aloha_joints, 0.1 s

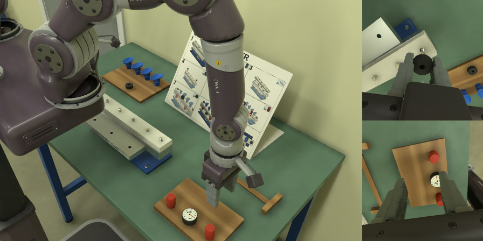R joints 64 39 26 105 0 10 -155, 210 -495 173, 0 0 -100, -100 0 0, 50. L joints -24 10 63 107 16 0 145, 266 96 176, 0 0 -100, 67 74 0, 29. Torso joints 927. Base. Camera -219 -786 838, 54 53 -65, 70 -71 0
[-0.416, 0.169, 1.105, 1.864, 0.286, 0.002, 2.532, 0.31, 1.115, 0.687, 0.454, 1.832, 0.007, 0.168, -2.697, 0.53, 0.927, 0.000, 0.000, 0.000]

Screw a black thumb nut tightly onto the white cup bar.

[-0.415, 0.158, 1.115, 1.858, 0.287, 0.011, 2.530, 0.22, 1.116, 0.687, 0.454, 1.831, 0.009, 0.168, -2.699, 0.53, 0.927, 0.000, 0.000, 0.000]
